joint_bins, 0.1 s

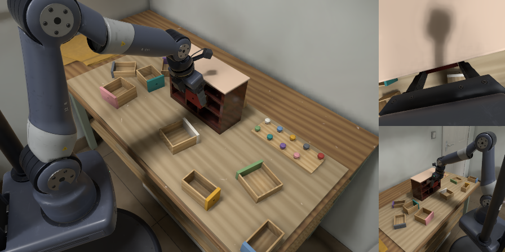R joints -22 22 94 0 44 0, 498 174 133, 31 12 -94, 37 -93 0, 78. Torso joints 398. Base. Camera 225 -510 747, 25 65 -72, 94 -35 1

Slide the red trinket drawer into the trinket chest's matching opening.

128 128 128 128 128 128 197 128 128 128 128
